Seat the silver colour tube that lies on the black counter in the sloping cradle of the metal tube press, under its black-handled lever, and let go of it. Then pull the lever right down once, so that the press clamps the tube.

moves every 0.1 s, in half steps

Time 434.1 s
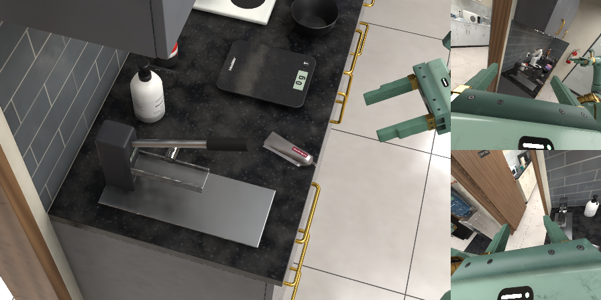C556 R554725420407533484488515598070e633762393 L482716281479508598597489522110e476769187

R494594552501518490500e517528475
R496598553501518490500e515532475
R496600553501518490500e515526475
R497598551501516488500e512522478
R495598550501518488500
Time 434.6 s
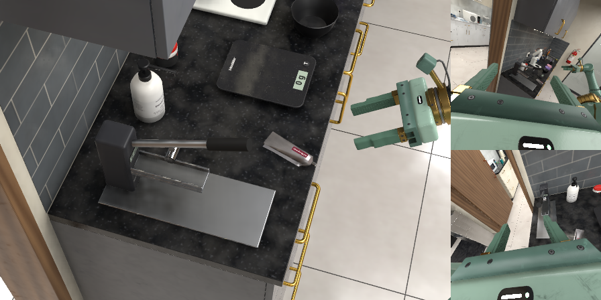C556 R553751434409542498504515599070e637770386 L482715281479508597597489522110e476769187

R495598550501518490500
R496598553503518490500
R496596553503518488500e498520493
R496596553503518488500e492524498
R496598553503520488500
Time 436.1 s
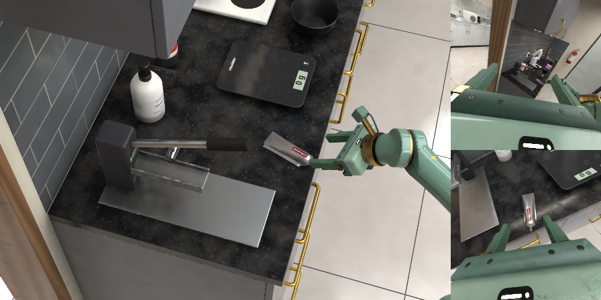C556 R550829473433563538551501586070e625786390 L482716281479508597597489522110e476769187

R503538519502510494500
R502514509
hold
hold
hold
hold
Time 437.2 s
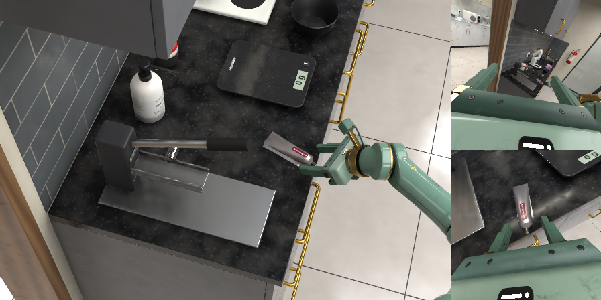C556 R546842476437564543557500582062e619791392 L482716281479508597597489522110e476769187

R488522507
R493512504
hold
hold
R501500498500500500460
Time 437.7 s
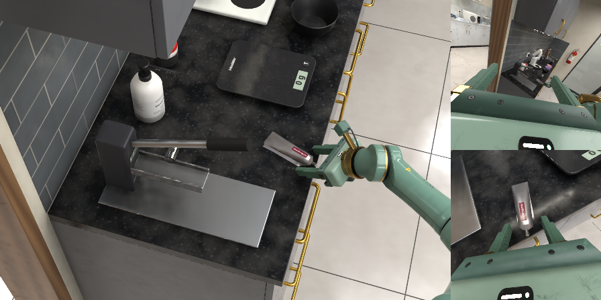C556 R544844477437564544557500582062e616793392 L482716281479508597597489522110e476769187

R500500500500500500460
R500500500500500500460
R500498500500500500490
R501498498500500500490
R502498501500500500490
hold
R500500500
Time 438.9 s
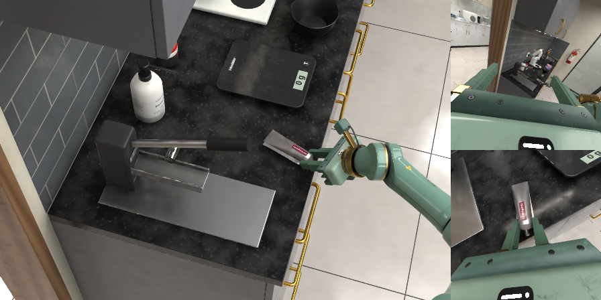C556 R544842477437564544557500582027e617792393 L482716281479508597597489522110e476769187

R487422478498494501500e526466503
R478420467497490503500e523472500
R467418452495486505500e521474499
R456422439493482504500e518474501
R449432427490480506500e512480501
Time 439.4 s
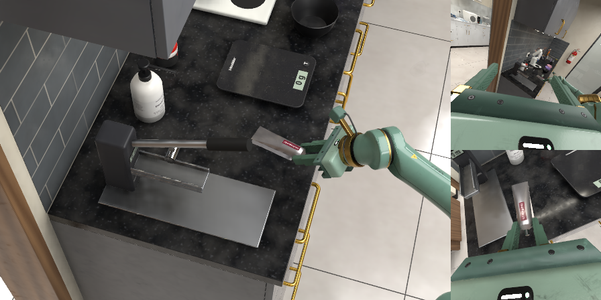C556 R537822466432565535549505587027e623783393 L482716281479507597597489522110e476769187

R445444419488478505500e505486503
R441462412488476505500e499494504
R439482409488474507500
R450492425490478506500
R465496445493484504500
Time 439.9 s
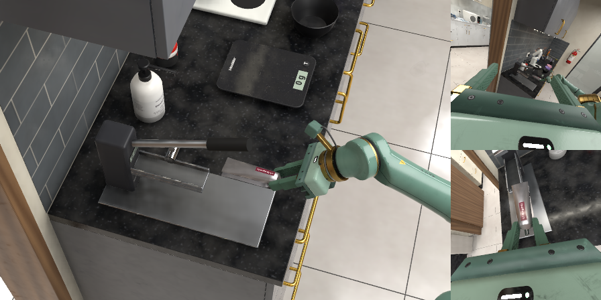C556 R522813443424564512529516595027e624781394 L482716281479508597597489522110e476769187

R481498470
hold
R501500498499498502500
hold
R500498500
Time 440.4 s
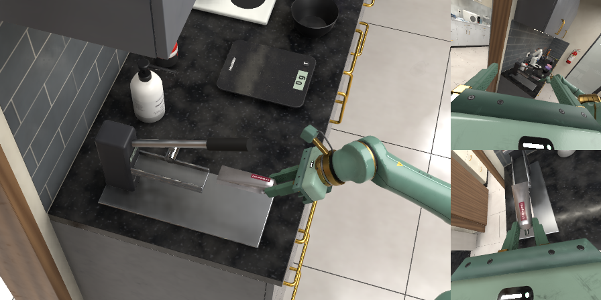C556 R521814441423563509526517595027e623781394 L482716281479508597597489522110e476769187

R496500501
R474508505500502500500e480508511
R450518509
R436520514502502501500
R432518515
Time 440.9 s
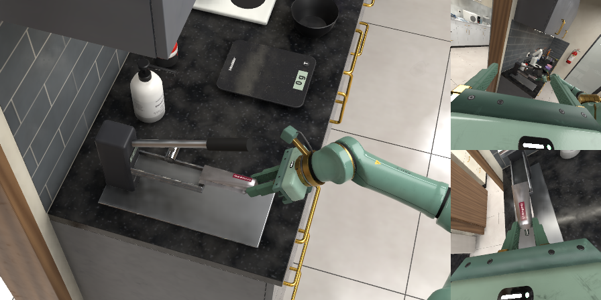C556 R510817443423563510527517595027e616781399 L482716281479508597597489522110e476769187

R431510519e443430557
R432504521e435380567
R440504517500502500500e427386555
R449506513
R462502513
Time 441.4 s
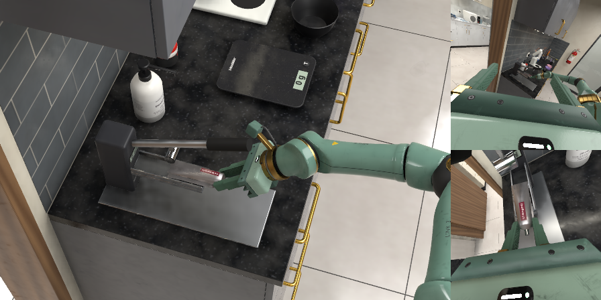C556 R494819447423563511528517595027e599758413 L482716281479508597597489522110e476769187

R470502511
R475504508
R480506507500500500529
R489504503
hold
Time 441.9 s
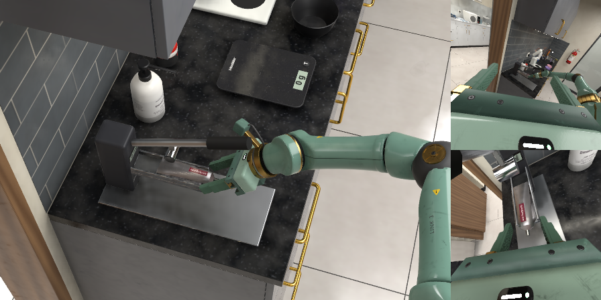C556 R489820449424564511528517595056e589752415 L482716281479507597597489522110e476769187

hold
hold
hold
hold
R500498500
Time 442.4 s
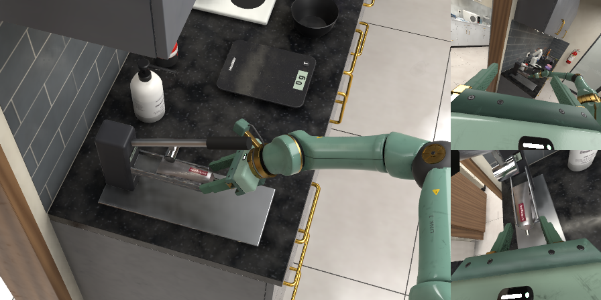C556 R489821449424563511528517595056e589752415 L482716281479507597597489522110e476769187

R504498499
R527498491
R554494483501500498500e573534484
R574484478502500494500e587532475
R580470480501498490500e586516471
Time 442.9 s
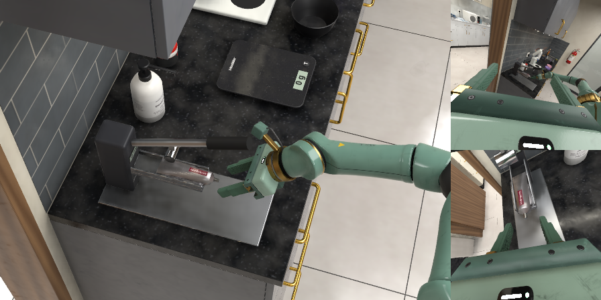C556 R501818445425565511528516595056e602758412 L482715281479507598597489522110e476769187

R567446482501498482500e567502474
R549422488503496474500e540496484
R531408494504496470500
R522408495502496469500
R504418499499498471500
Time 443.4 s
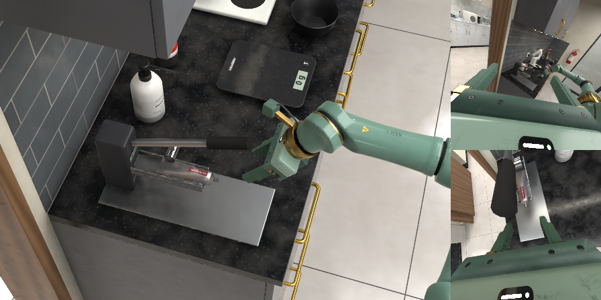C556 R511800443440579511528508596056e611756408 L482715281479507598597489522110e476769187

R485434502501498473500
R467454508502496478500
R456466511501496482500
R456476511500498484500
R463482509500498485500
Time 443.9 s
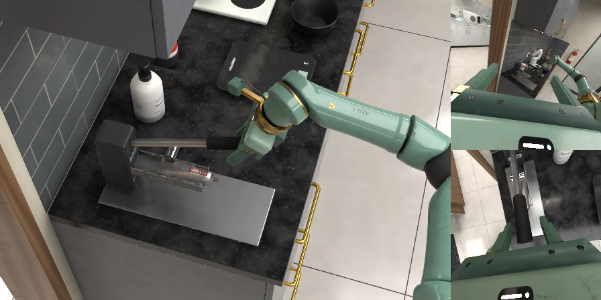C556 R503788446456589511527501596056e594751414 L482716281479508597597489522110e476769187

R478490505
R491496502
hold
hold
R501500498
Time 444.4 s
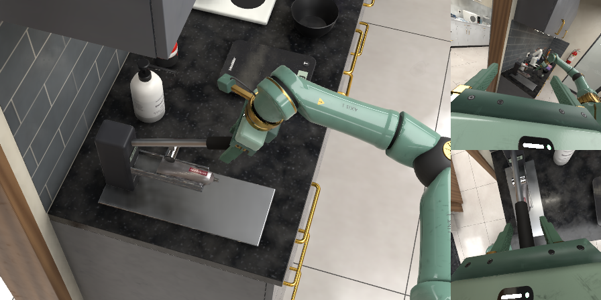C556 R500787447459591511527500596056e590750415 L482716281479508597597489522110e476769187

R499500496500500500460
R501498496500500500460
R501498498500500500460
R502498501500500500490
R502500499502500501490
R504510499502500507490
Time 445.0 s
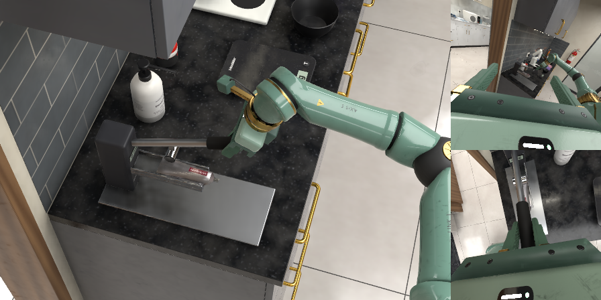C556 R500787446459591511527500596026e590750415 L482716281479508597597489522110e476769187

R509522498503500511500 L502498499
R511536499506500518500
R513548497508500523500
R513554499508500525500
R511556499508500523500
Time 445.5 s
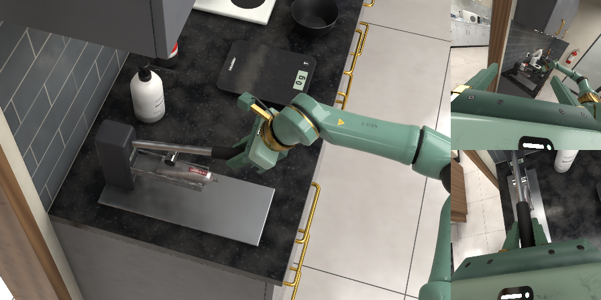C556 R502797445442580516527501596026e602753412 L482715281479507598597489522110e476769187

R508554500509500521500e537516487 Le500500500
R506550502508500519500
R504540501505500514500
R504532501504500509500
R504524501503500505500
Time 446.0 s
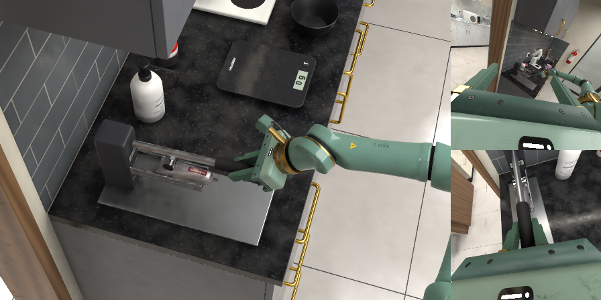C556 R502808445428567520527500596026e609755409 L482715281479507597597489522110e476769187

R504518501501500502500
hold
R504506501
R504496501498500491500
R504482501496500484500
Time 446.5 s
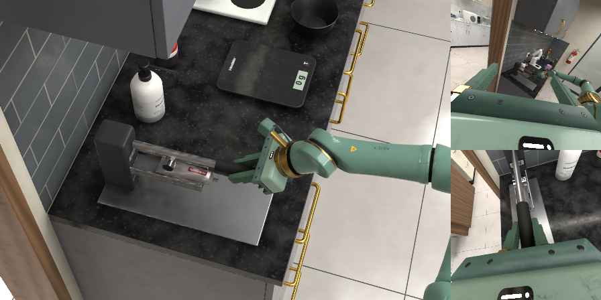C556 R502808445428566520527500596026e609755409 L482715281479507597597489522110e476769187

R502466501494500478500
R499452502493500473500
R496442501491500471500
R493440502491502471500
R489444503490502475500
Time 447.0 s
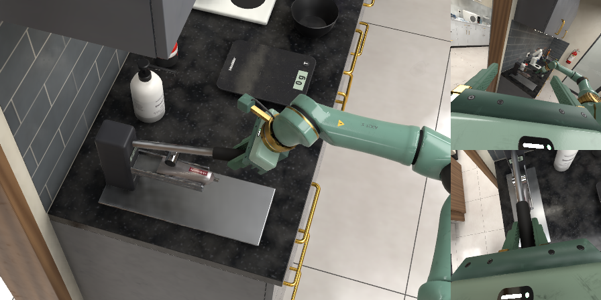C556 R502795445448584515526499596026e600752413 L482715281479507598597488522110e476769187

R487454503493502480500
R489466501495502486500
R492478500496502493500
hold
hold
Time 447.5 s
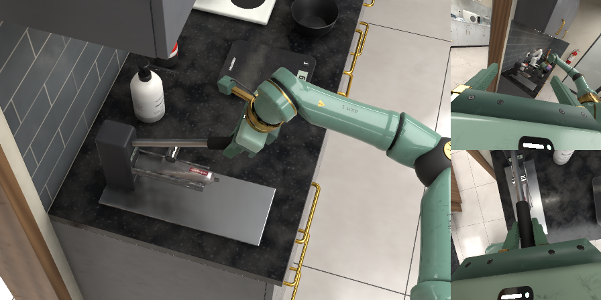C556 R500787446459591512527500596026e590750415 L482715281479507598597489522110e476769187

hold
hold
R499498498499500502540
R499498498499500502540
R500498500499502502527
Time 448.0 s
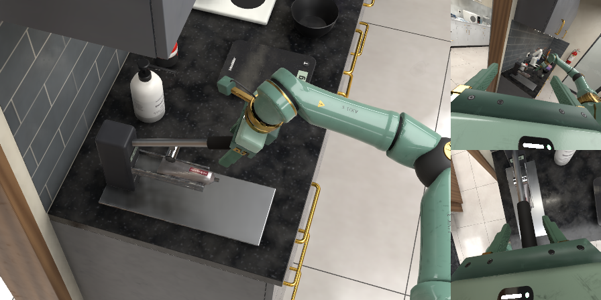C556 R500787446459590511527500596066e590750415 L482715281479508597597489522110e476769187

hold
R502500501500500500500
R500500500
R502498499
R524498494502500507500
R549498486505500514500
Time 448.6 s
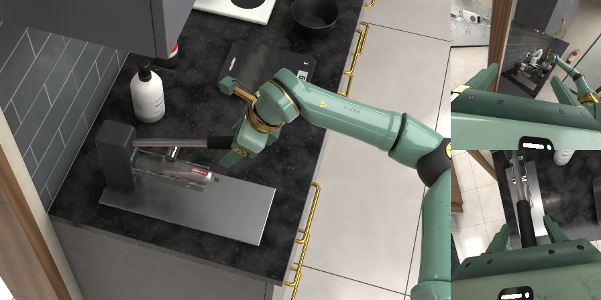C556 R501787446457590512527500596070e593750414 L481716281479508598597488522110e476769187

R572498480507500520500e603522471
R581500476506500522500e611532457 Le499500502
R581506476506500524500e609538446
R576510477506500522500e601538440
R563510480506500518500
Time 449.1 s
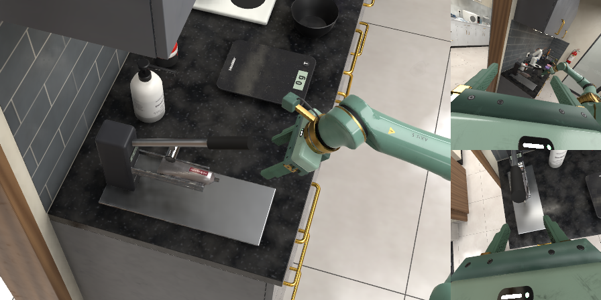C556 R521788440440578518527499596070e621758403 L482715281479507598597489522110e476769188

R543506485503500513500
R520504493
hold
hold
hold
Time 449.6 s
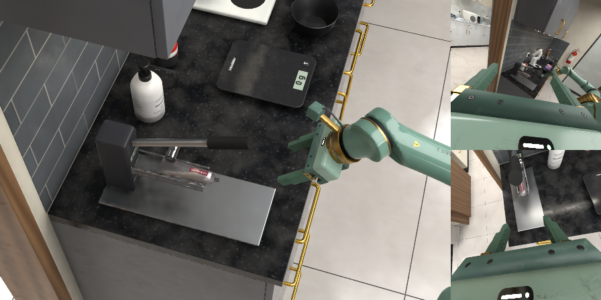C556 R527789438436574519527500596070e628761397 L482715281479508598597489522110e476769188

hold
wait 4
R502498499
hold
hold
R500500500
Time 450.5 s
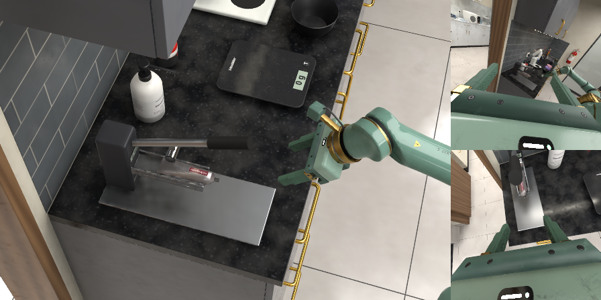C556 R527789438436574518527500596070e628761397 L482715281479507597597489522110e476769188

hold
hold
hold
hold
hold
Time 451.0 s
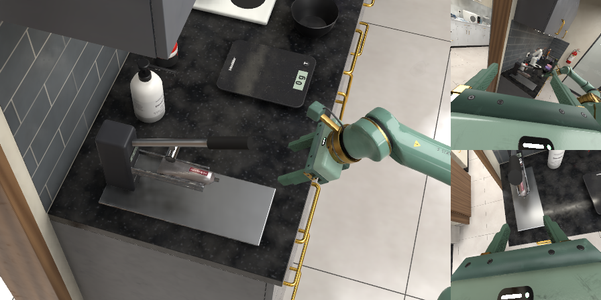C556 R527789438436574518527500596070e628761397 L482715281479508597597489522110e476769188

done
